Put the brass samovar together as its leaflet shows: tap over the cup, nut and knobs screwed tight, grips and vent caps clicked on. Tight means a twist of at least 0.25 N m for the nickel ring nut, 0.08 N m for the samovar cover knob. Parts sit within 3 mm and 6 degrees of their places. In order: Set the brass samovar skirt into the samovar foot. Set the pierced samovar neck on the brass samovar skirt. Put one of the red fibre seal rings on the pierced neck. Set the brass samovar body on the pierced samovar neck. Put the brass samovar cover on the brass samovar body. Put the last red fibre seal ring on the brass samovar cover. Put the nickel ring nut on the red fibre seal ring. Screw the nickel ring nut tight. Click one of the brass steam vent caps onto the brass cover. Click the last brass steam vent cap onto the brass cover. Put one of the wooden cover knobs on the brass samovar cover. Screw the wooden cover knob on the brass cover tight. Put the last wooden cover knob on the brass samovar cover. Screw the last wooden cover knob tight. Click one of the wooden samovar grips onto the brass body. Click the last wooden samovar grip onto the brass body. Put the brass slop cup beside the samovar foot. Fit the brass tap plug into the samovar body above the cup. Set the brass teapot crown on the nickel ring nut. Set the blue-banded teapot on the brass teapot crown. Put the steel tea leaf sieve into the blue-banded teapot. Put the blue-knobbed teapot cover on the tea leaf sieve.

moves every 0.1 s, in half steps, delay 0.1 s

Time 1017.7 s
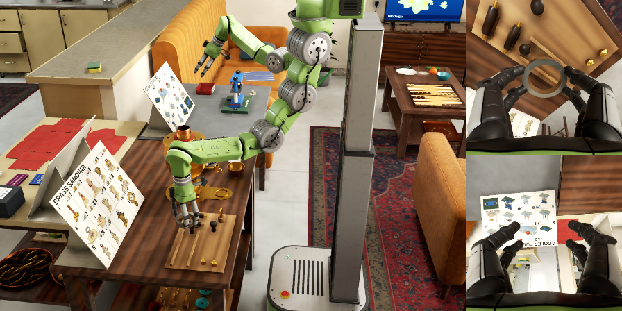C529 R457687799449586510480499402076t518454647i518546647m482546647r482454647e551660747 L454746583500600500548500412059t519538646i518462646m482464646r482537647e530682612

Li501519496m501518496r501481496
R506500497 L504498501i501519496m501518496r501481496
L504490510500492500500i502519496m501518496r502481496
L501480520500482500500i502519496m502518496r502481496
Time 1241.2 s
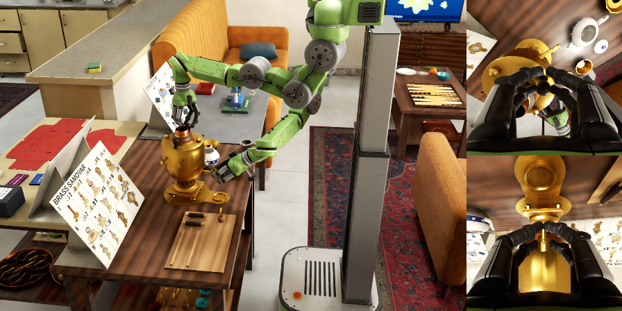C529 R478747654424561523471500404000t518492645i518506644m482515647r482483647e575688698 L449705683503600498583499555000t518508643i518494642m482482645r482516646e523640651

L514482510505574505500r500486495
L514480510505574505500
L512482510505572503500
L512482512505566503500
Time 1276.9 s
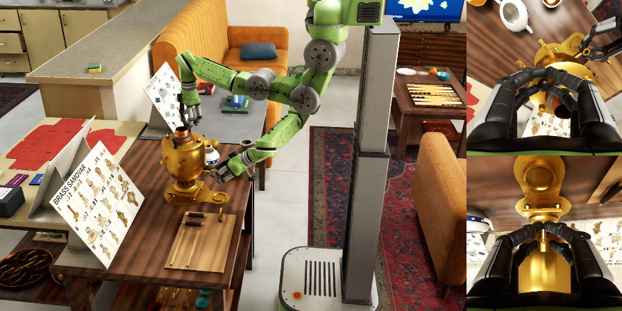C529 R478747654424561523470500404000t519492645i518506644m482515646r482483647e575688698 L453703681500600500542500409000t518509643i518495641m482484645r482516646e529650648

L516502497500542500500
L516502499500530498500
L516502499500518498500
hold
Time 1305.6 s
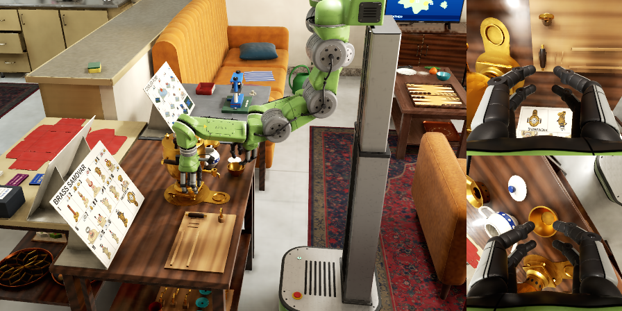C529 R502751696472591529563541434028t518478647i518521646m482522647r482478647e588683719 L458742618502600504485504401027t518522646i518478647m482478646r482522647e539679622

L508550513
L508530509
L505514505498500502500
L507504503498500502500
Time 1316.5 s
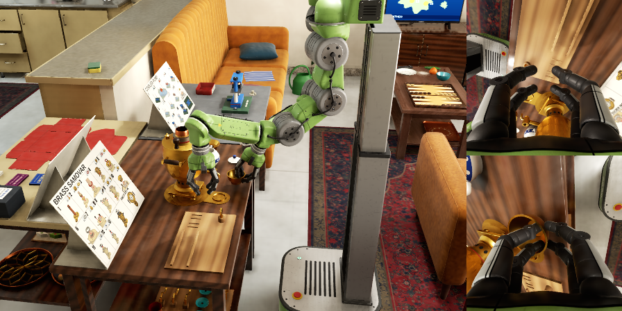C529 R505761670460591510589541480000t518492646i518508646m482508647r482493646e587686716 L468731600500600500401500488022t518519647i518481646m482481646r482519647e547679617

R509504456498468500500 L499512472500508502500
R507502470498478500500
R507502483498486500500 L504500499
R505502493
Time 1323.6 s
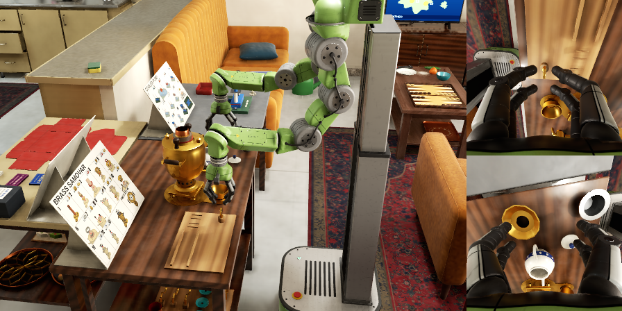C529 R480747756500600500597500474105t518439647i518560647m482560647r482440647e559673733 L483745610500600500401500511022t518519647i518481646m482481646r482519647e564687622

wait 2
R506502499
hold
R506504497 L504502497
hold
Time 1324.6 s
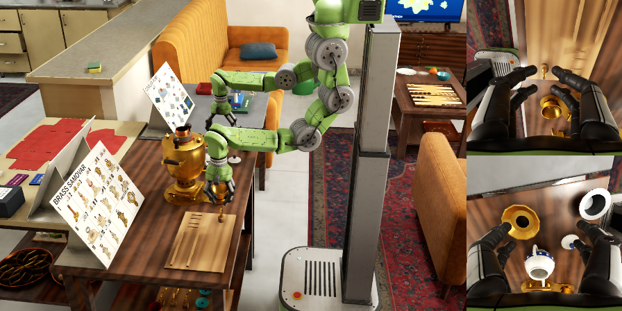C529 R480747756500600500597500474105t518439647i518560647m482560647r482440647e559673733 L483746610500600500401500511022t518519647i518481646m482481646r482519647e564688622

L504544499
L502546498500502500500
L502544500
L504540499t500497500i500502500m500502500r500497500
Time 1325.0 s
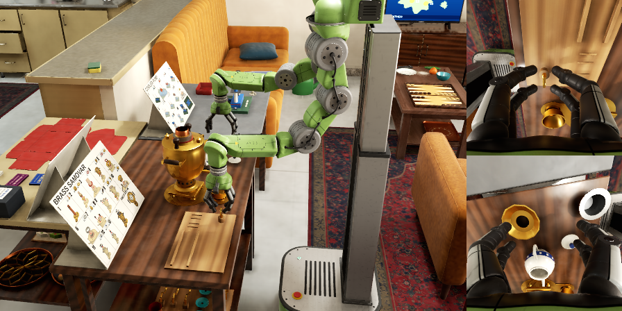C529 R480747756500600500597500474105t518439647i518560647m482560647r482440647e559673733 L483756610501600500401501513022t518519647i518481646m482481646r482519647e563689622

L506532499t500494500i500505500m500504500r500495500
L506524499r500495500
L504514499t500494500i500505500m500504500r500495500
Lt500495500i500505500m500504500r500495500
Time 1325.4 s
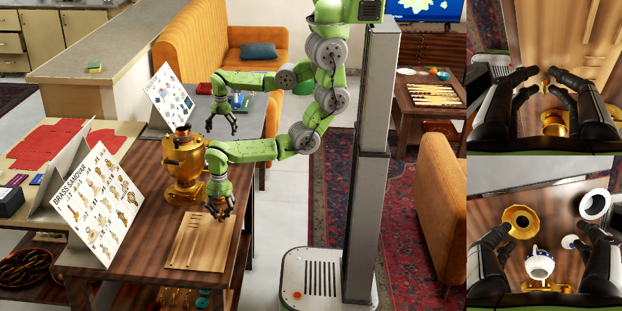C529 R480747756500600500597500474105t518439647i518560647m482560647r482440647e559673733 L483761609501600500401501513011t518513647i518486646m482485646r482514647e563690622

Lt500495500i500505500m500504500r500495500
Lt500494500i500505500m500504500r500494500
Lt500495500i500505500m500504500r500494500
Li500505500m500504500r500495500
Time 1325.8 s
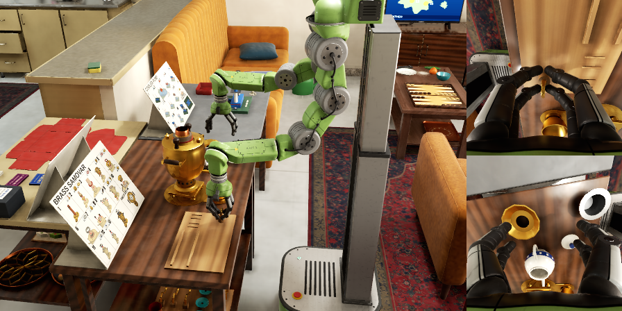C529 R480747756500600500597500474105t518439647i518560647m482560647r482440647e559673733 L483761609500600500401500513000t518506647i518491647m482488647r482508647e563690622

Lt500498499i500502499m500501499r500497498
Lt500495497i500507497m500507497r500492496
L504500499t500490494i500513493m500514493r500485492
L504486499t500486493i500519490m500520490r500480489
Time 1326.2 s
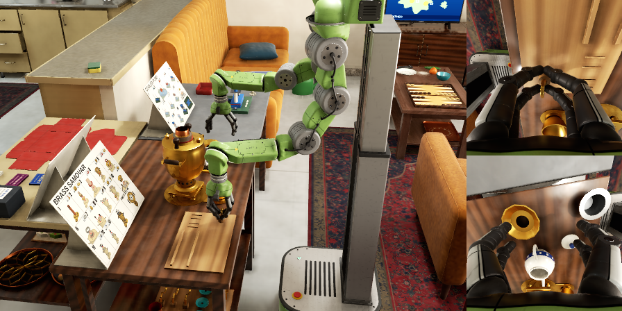C529 R480747756500600500597500474105t518439647i518560647m482560647r482440647e559673733 L483761609500600500401500513000t518504646i518493646m482489646r482507647e563690622

L504470501
L505460503m500519491
L505454507500498500500
L505448519500490500500
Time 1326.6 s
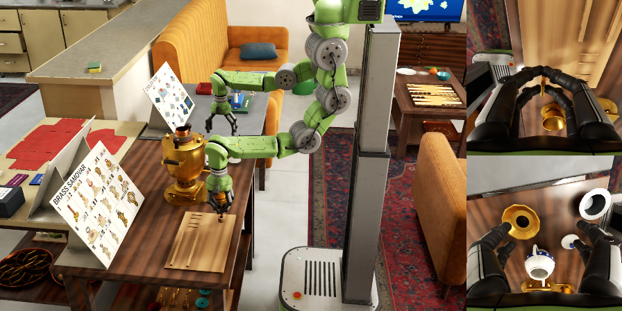C529 R480747756500600500597500474105t518439647i518560647m482560647r482440647e559673733 L483753610500600500401500512000t518503646i518493646m482490646r482506646e564689622

L506444534502480500500
L508438549502472500500
L508430561500466500500
L510426569500462498500
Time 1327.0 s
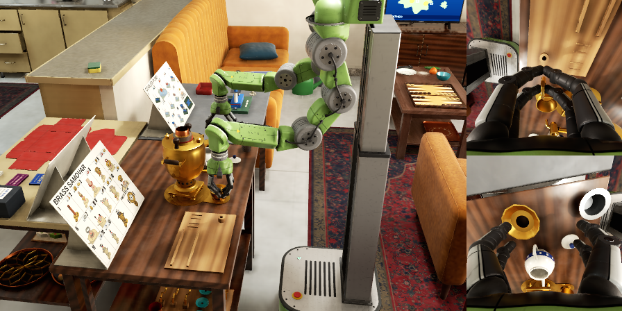C529 R480747756500600500597500474105t518439647i518560647m482560647r482440647e559673733 L484739620499600499400499493000t518503646i518493646m482490646r482506646e566685624

L510428571502462498500
L509440576502462500500
L507452580502462500500
L504468583502464498500
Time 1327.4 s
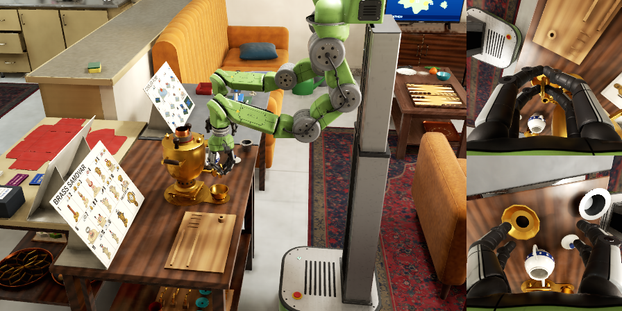C529 R480747756500600500597500474105t518439647i518560647m482560647r482440647e559673733 L484725637499600499406499465000t518503646i518493646m482490646r482506646e565679627

Re461490511 L501480577502468498500e440484526
L490492561502476500500
L479502542502482500500
L478506524502488500500
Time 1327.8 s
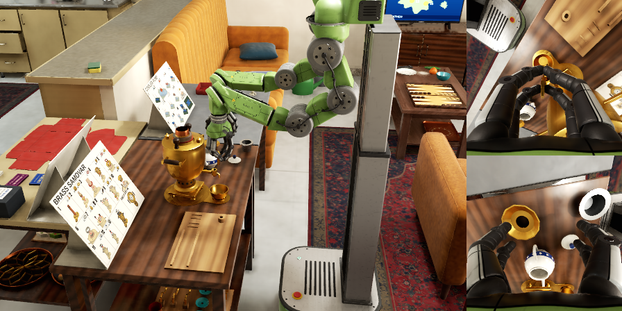C529 R480747756500600500597500474105t518439647i518560647m482560647r482440647e559673733 L481722650500600500415500448000t518503646i518493646m482490646r482506646e559676630

L486506511
L496504503
hold
L506502499500498500500
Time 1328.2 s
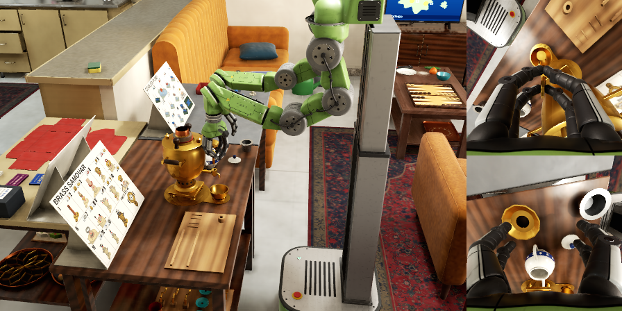C529 R480747756500600500597500474105t518439647i518560647m482560647r482440647e559673733 L478723652500600500416500446000t518503646i518493646m482490646r482506646e556676631

hold
hold
L506510497
L508516497
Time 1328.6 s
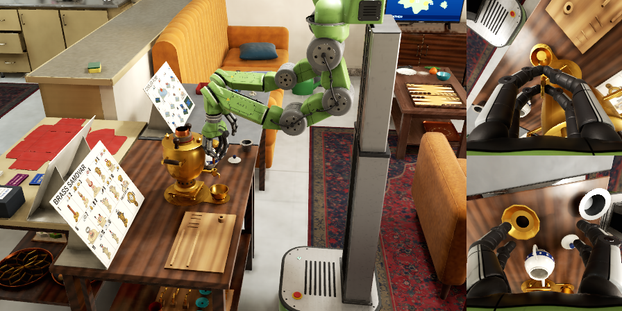C529 R480747756500600500597500474105t518439647i518560647m482560647r482440647e559673733 L478724652501600500416500445000t518503646i518493646m482490646r482506646e556676631

L508520497
L506518497
L506516497
L506512499
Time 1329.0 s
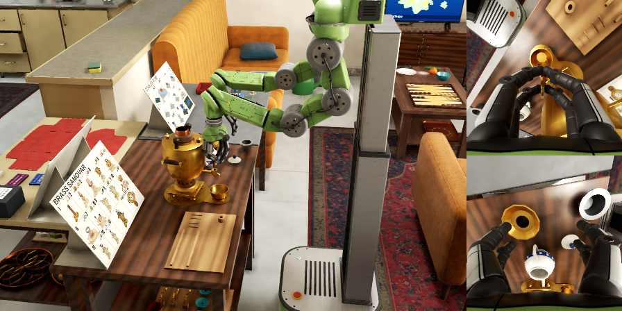C529 R480747756500600500597500474105t518439647i518560647m482560647r482440647e559673733 L478727652501600500416500445000t518503646i518493646m482490646r482506646e557678631

L504512499
L504510499
L506508499
L506508499
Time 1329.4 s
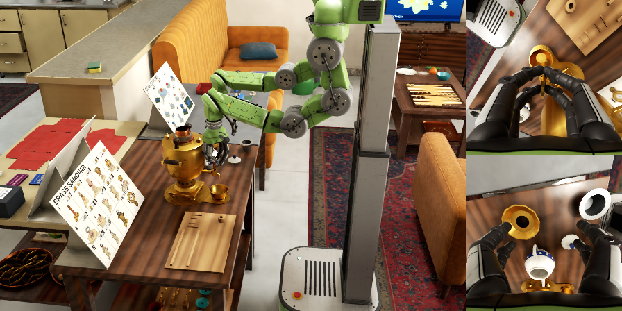C529 R480747756500600500597500474105t518439647i518560647m482560647r482440647e559673733 L478729652501600500416500445000t518503646i518493646m482490646r482506646e557679631

L506510499
hold
L504504499
hold
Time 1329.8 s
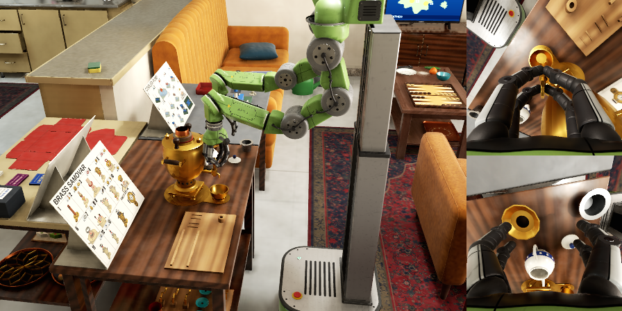C529 R480747756500600500597500474105t518439647i518560647m482560647r482440647e559673733 L478731652500600500416500445000t518503646i518493646m482490646r482506646e557679631

L506502499
hold
hold
hold
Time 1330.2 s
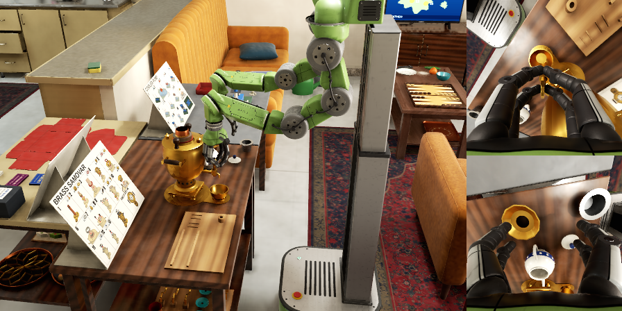C529 R480747756500600500597500474105t518439647i518560647m482560647r482440647e559673733 L478731652500600500416500445000t518503646i518493646m482490646r482506646e557679631

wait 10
L504508499
L504514497
L506514497
L506514499
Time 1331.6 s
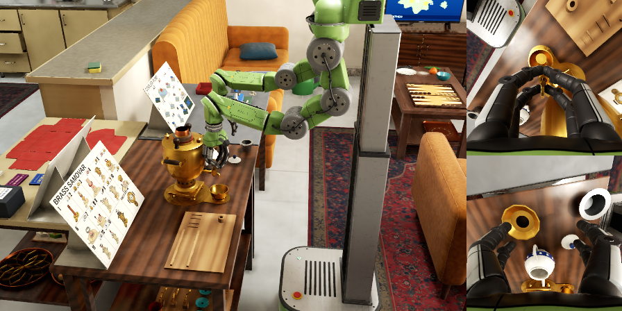C529 R480747756500600500597500474105t518439647i518560647m482560647r482440647e559673733 L478733652501600500416500445000t518503646i518493646m482490646r482506646e557680631

L506512499
L504510499
hold
L506504499
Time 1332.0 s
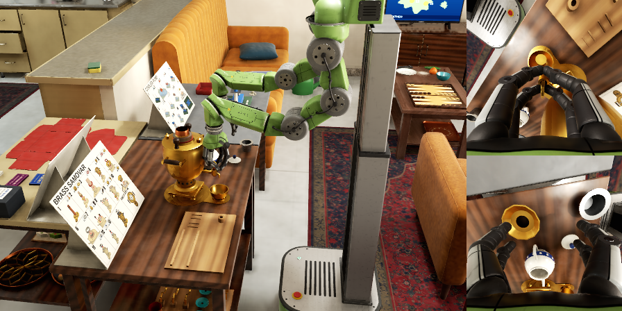C529 R480747756500600500597500474105t518439647i518560647m482560647r482440647e559673733 L478735652501600500417500445000t518503646i518493646m482490646r482506646e557680631

hold
hold
Lr500481490
L504500499t500492496i500514493m500514494r500486493
Lt500501499i500503498m500506498r500497498
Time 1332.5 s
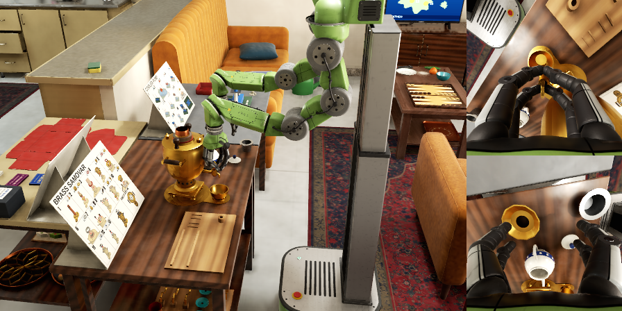C529 R480747756500600500597500474105t518439647i518560647m482560647r482440647e559673733 L478735652500600500416500445000t518503646i518493646m482490646r482506646e557680631

L506500497t500508500i500496500m500498500r500505500
L512502488t500508501i500494501m500497501r500506501
L518502477t500506501r500505500
L524504472500498500500
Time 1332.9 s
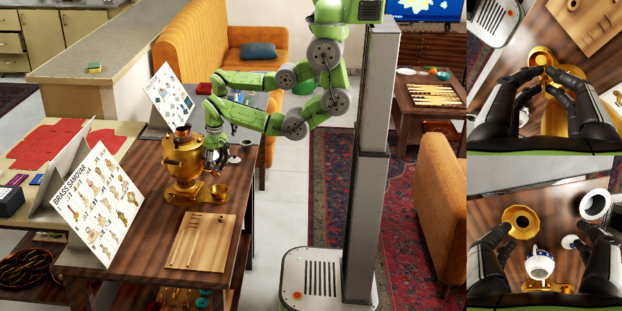C529 R480747756500600500597500474105t518439647i518560647m482560647r482440647e559673733 L479735650500600500416500445006t518511646i518489646m482488646r482511647e559681630

L526502473500492500500r500501500
L525502490500476500500
L522502511500460500500
L520502525500450500500
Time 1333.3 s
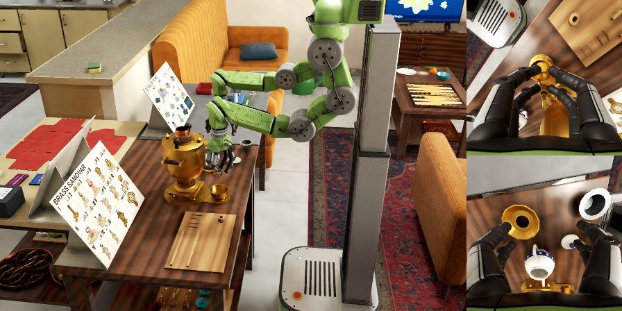C529 R480747756500600500597500474105t518439647i518560647m482560647r482440647e559673733 L484735647500600500424500435010t518513647i518487647m482487647r482513647e564681628

L519502529500444500500
L521502529500444500500
L519500527500448500500
L512500522500460500500
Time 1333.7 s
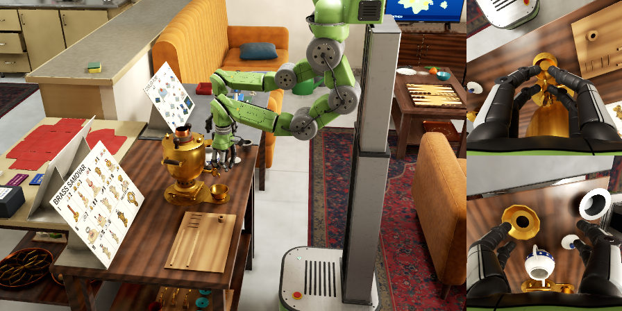C529 R480747756500600500597500474105t518439647i518560647m482560647r482440647e559673733 L487735653500600500456500410010t518513647i518487647m482487647r482513647e566679629

L503500516500472500500
L491502508500486500500
L484502499
L485502492
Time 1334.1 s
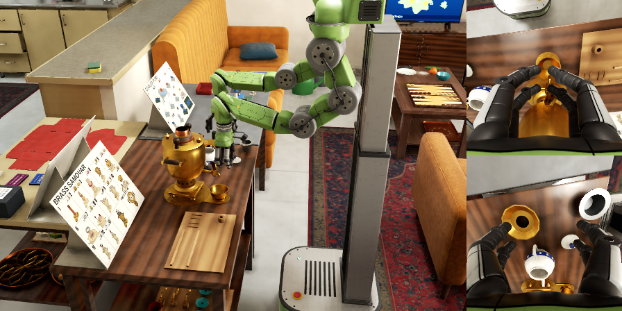C529 R480747756500600500597500474105t518439647i518560647m482560647r482440647e559673733 L486735656500600499473500404010t518513647i518487647m482487647r482513647e563678630

L488502490
L492502491
L495500495
L499500496
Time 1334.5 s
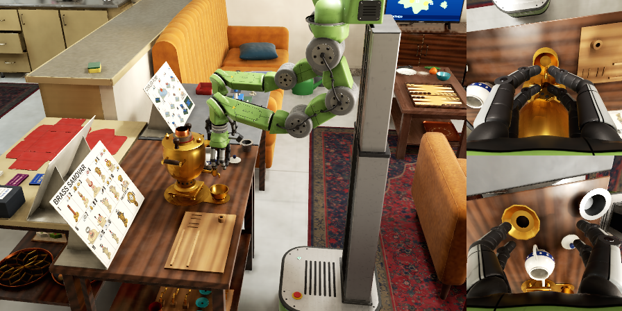C529 R480747756500600500597500474105t518439647i518560647m482560647r482440647e559673733 L482735655500600500473500404010t518513647i518487647m482487647r482513647e560678631

hold
hold
hold
Lm500501499
hold
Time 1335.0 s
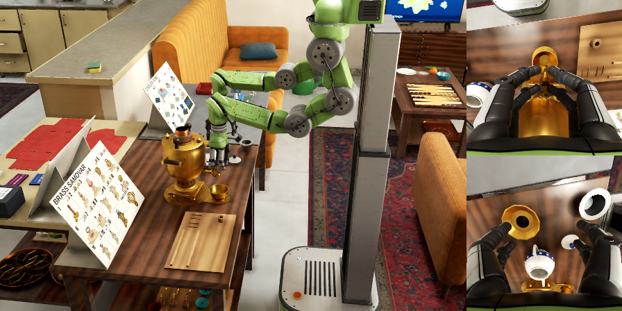C529 R480747756500600500597500474105t518439647i518560647m482560647r482440647e559673733 L482735655500600500473500404010t518513647i518487647m482487647r482513647e560678631

L508500499
L517494495
L531490491
L540488487
L538490487
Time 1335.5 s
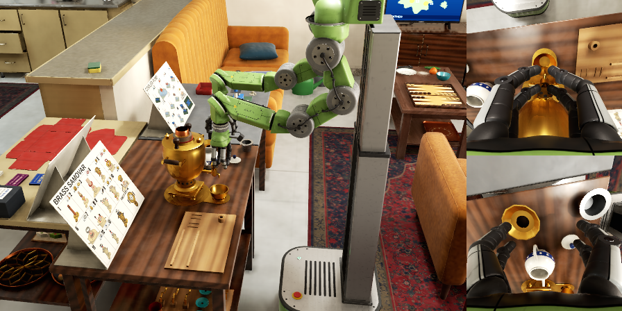C529 R480747756500600500597500474105t518439647i518560647m482560647r482440647e559673733 L486733653500600500473500404010t518513647i518487647m482487646r482513647e565678629

L529494491500498500500m500500501
L517496495
hold
hold
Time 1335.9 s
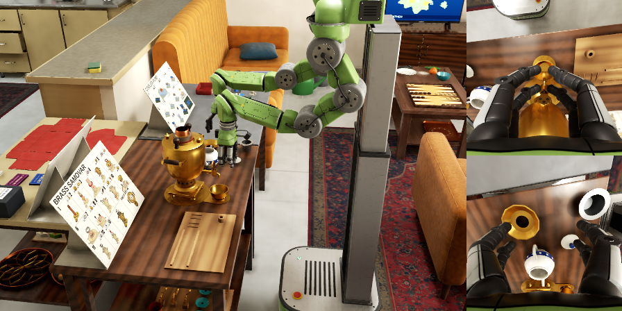C529 R480747756500600500597500474105t518439647i518560647m482560647r482440647e559673733 L490731652499600500474500404010t518513647i518487647m482487647r482513647e569677628

hold
hold
hold
hold
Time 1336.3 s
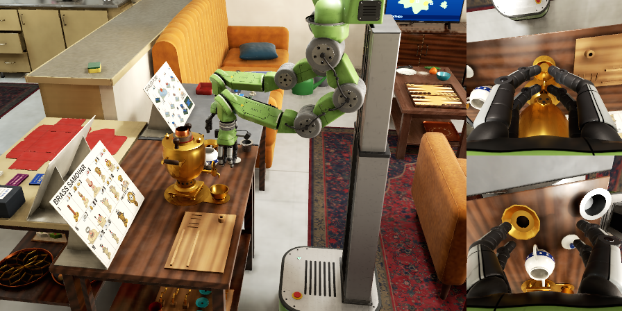C529 R480747756500600500597500474105t518439647i518560647m482560647r482440647e559673733 L490731652500600500474500404010t518513647i518487647m482487647r482513647e568677628

hold
L502500486500508500500t500505500i500496500m500496500r500504500
L495496468502516502500t500510500i500490500m500490500r500510500
L489492445502526502500t500515500i500485500m500485500r500515500
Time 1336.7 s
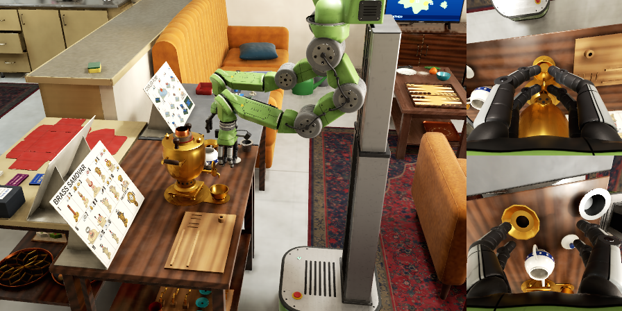C529 R480747756500600500597500474105t518439647i518560647m482560647r482440647e559673733 L490730650500600500470500405015t518516647i518485647m482485647r482515647e569677628

L483488424503534504500t500515500i500483500m500483500r500517500
L481484412503542504500i500488500r500512500
L478482404503546504500
L476482403503546506500
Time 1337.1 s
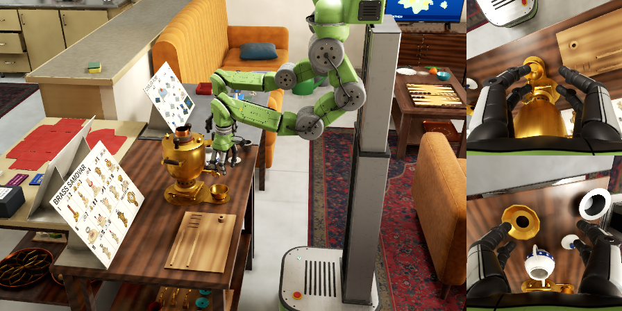C529 R480747756500600500597500474105t518439647i518560647m482560647r482440647e559673733 L485727634498600503445502417048t518532647i518468647m482468647r482532647e567678625

L476482403503546506500
L478482404503546504500
L479482412503544504500
L483486426501536504500
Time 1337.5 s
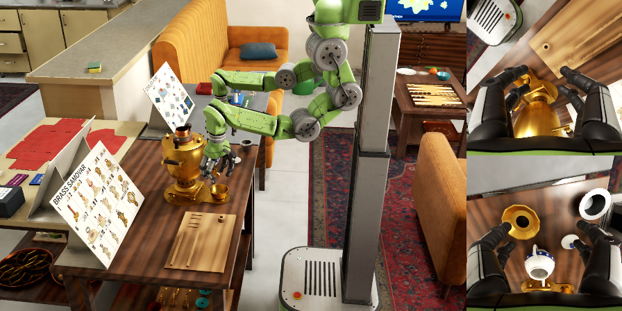C529 R480747756500600500597500474105t518439647i518560647m482560647r482440647e559673733 L479723613497600508420502441050t518533647i518467647m482467647r482533647e560677621

L488490441501528504500
L495492460500518502500
L500496478500510502500
L503498491498506502500
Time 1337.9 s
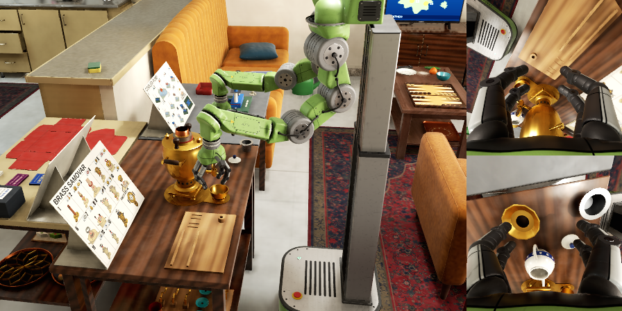C529 R480747756500600500597500474105t518439647i518560647m482560647r482440647e559673733 L477721601496599510410501457050t518533647i518467647m482467647r482533647e555677617

hold
hold
hold
hold
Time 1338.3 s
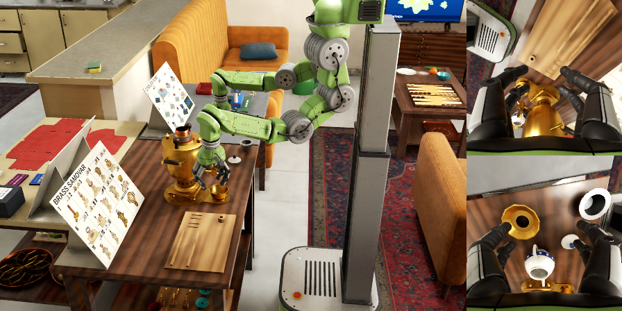C529 R480747756500600500597500474105t518439647i518560647m482560647r482440647e559673733 L476720601496600509409500458050t518533647i518467647m482467647r482533647e555677617

B503500500
B513500500
B524501500
B531501500
